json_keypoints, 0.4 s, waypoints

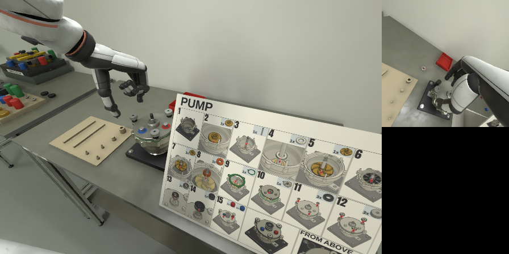R 548 68 1047, 0 -1 -100, 93 -37 0, 45, tips 22 20 175, 21 113 177, 9 61 105, -14 57 94, -30 56 85. Camera 136 -216 1321, 76 17 -63, 18 -98 -5
{"arm": {"points": [548.6, 69.1, 1166.9, 518.0, 79.9, 1046.8, 578.8, 56.1, 1046.9], "thumb": [21.9, 20.5, 175.3], "index": [21.4, 112.6, 176.6], "middle": [9.2, 61.4, 104.9], "ring": [-13.9, 56.9, 93.9], "little": [-29.9, 55.7, 84.8]}}

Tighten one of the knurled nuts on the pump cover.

{"arm": {"points": [552.8, 70.9, 1167.2, 521.5, 81.3, 1047.2, 584.2, 60.4, 1047.2], "thumb": [21.9, 19.5, 176.3], "index": [21.4, 112.6, 177.6], "middle": [9.2, 61.4, 105.0], "ring": [-14.0, 56.9, 94.0], "little": [-29.6, 55.7, 84.9]}}
